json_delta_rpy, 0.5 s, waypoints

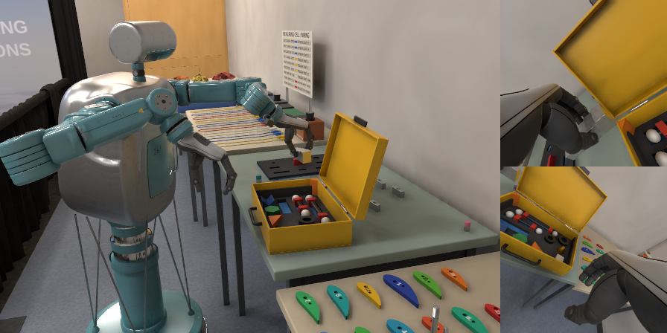R 426 -334 981, 0 0 -100, 100 0 0, 50, tips 15 14 125, 21 80 125, 4 80 125. L 603 44 957, 17 10 -98, -85 -48 -20, 22, tips 15 -26 124, 21 -63 125, 4 -64 125. Base. Camera 713 -1219 1347, -20 92 -33, 98 20 -5

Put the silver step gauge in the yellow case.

{"right": {"position": {"x": 0.2, "y": 0.2, "z": -0.4}, "thumb": {"thumb_x": 0.1, "thumb_y": -0.2, "thumb_z": 0.0}}, "left": {"position": {"x": -38.2, "y": -99.9, "z": -32.7}, "rotation": {"roll": 0.7, "pitch": 0.2, "yaw": -7.9}, "grip": 0.08, "thumb": {"thumb_x": 3.1, "thumb_y": -29.8, "thumb_z": -10.8}, "index": {"index_x": -1.2, "index_y": 19.5, "index_z": -7.3}, "middle": {"middle_x": 0.4, "middle_y": 10.6, "middle_z": -4.2}}, "base": {"forward": 0.1, "left": 0.0, "turn_left": 0.0}}
